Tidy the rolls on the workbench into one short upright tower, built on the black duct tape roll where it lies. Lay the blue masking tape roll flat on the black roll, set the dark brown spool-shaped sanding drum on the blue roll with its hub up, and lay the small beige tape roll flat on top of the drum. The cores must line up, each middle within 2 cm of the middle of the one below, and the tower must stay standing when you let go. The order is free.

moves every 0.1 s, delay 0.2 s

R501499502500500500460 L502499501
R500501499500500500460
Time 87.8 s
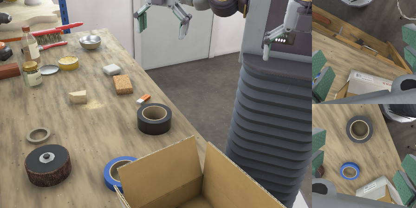C534 R511579458500600500593500464112e482561546 L591583424500600500593500464112e686537390

R497505496500500500460e495518488
R495508492500500500460
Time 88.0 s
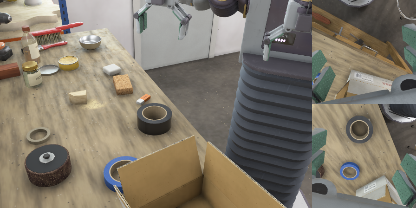C534 R510579457500600500593500464098e482562545 L592583424500600500593500464112e685537390

R495508491500500500473
R493512486e494527478 L501498501e499499500
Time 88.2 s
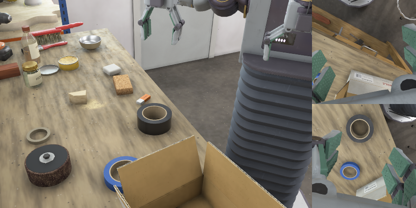C534 R509581456501600500593500464068e481564544 L592584424500600500593500464112e686537390

R486523476e494531474
R480529467e495527472
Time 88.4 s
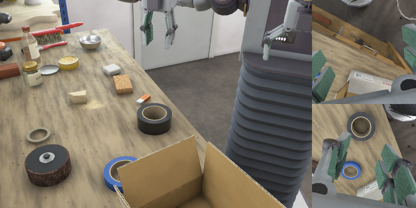C534 R507584453501600500593499464051e480570539 L591583424500600500593500464112e686536390

R479533462e497522470 L501498500
R480532462e498516474
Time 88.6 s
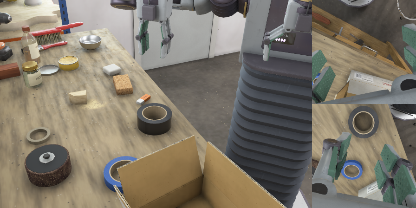C534 R503591446501600501593499464051e479575533 L591583424500600500593500464112e686537390

R480532463e499512476
R481533465e500513476
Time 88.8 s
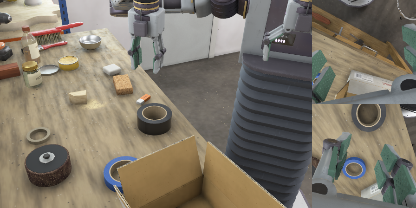C534 R499596440501600501593499464051e478578530 L591583424500600500593500464112e685537390

R481532465
R481532464
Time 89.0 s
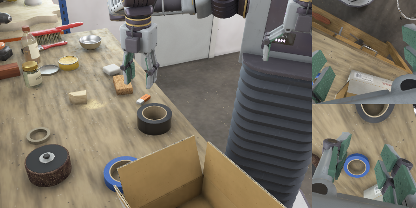C534 R495603432501600501593499464051e478580525 L591584424500600500593500464112e685537390

R481534464
R481535466
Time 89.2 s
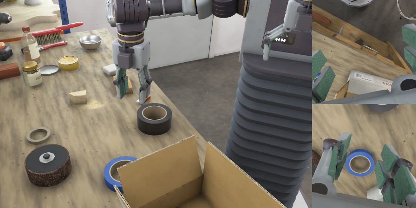C534 R490610424501600501593499464051e478583520 L591583424500600500593500464112e686536390

R482537468
R483539470
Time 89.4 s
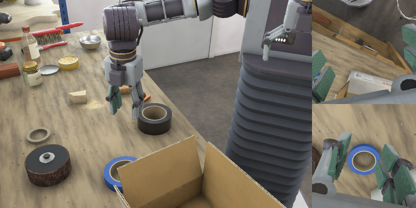C534 R485620415501600501593499464051e480589511 L591583424500600500593500464112e685536390

R485540472
R488536476
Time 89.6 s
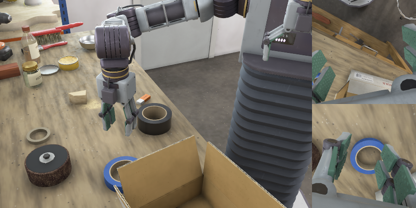C534 R482626410501600501593499464051e480591509 L591583424500600500593500464112e685536390

R491528483
R495517491
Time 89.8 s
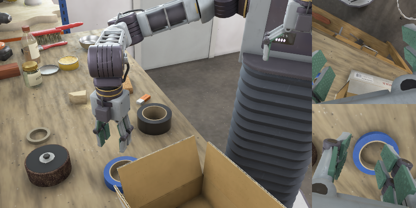C534 R478635404501600501593499464051e482594504 L591583424500600500593500464112e685536390

R498507497
hold
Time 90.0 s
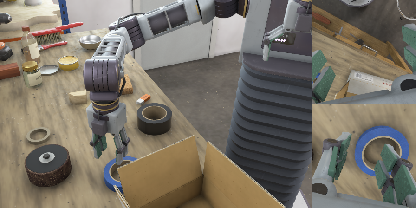C534 R476641401501600501593499464051e483596501 L591583424500600500593500464112e685536390

R501498502499500501500
hold
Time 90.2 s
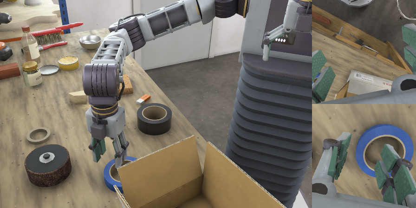C534 R476642400501600501593500464051e483597500 L591583424500600500593500464112e685536390

hold
R502498500
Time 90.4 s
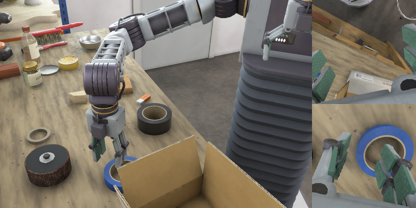C534 R476642401500600500593500464051e483597501 L591583424500600500593500464112e685536390

hold
R503496500
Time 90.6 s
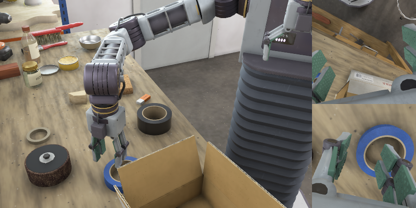C534 R476642401500600500593500464051e483597501 L591583424500600500593500464112e685536390

R503496501
hold
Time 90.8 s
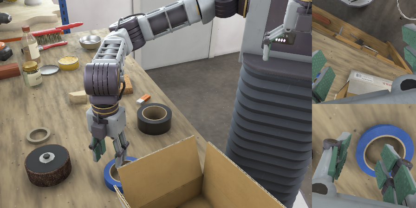C534 R476642401500600500593500464051e483597501 L591583424500600500593500464112e685536390

hold
hold
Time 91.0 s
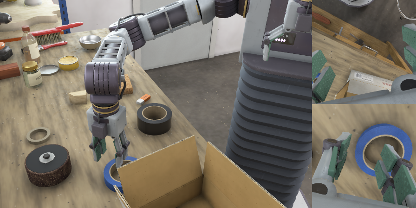C534 R476642401500600500593500464051e483597501 L591583424500600500593500464112e685536390

R501506499
R501515497
R501520498
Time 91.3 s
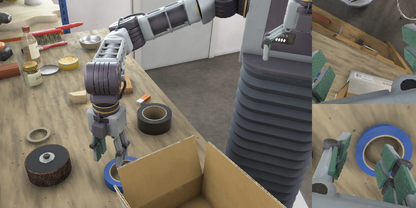C534 R476642400500600500593500464051e483597501 L591583424500600500593500464112e685536390

R500518499
R500514499
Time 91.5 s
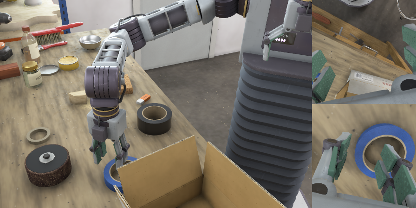C534 R476646400500600500594500465051e484599500 L591583424500600500593500464112e685536390

R501510500
R502505501
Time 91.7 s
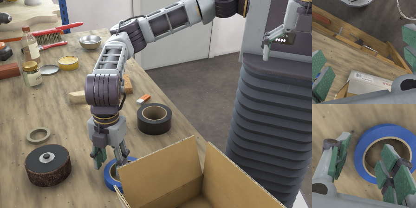C534 R476650399500600500593500465051e484600500 L591583424500600500593500464112e685536390

R502501501
hold
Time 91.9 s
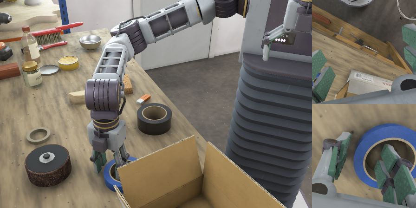C534 R476652399500600500593500465051e484600500 L591583424500600500593500464112e685536390

R501498501500500500460
R501498501500500500460
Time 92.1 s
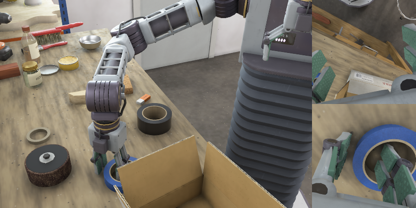C534 R476653399500600500593500465051e484600500 L591583424500600500593500464112e685536390

R501498501500500500461
hold
